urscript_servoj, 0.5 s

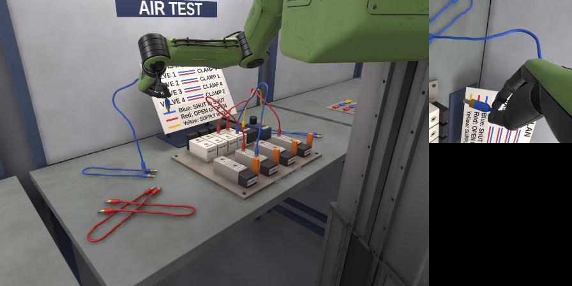R joints -12 56 119 -108 18, 311 -527 1143, -55 -63 -55, 83 -51 -23, 0, tips 20 37 125, 21 57 126, 6 33 91, -10 43 112. Torso joints 931. Base. Camera 304 396 1361, -15 -91 -39, -99 16 0
servoj([-0.2095, 0.9715, 2.0711, -1.8915, 0.3117])
rq_move(255)
set_thumb([0.020, 0.037, 0.125])
set_index([0.021, 0.057, 0.126])
set_middle([0.006, 0.033, 0.091])
set_ring([-0.010, 0.043, 0.112])
set_torso([0.931])
set_base([0.000, 0.000, 0.0000])

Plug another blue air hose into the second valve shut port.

servoj([-0.2555, 1.0137, 2.1092, -1.8908, 0.3505])
set_thumb([0.019, 0.040, 0.124])
set_index([0.021, 0.055, 0.125])
set_ring([-0.010, 0.042, 0.111])
set_base([0.000, 0.000, 0.0001])
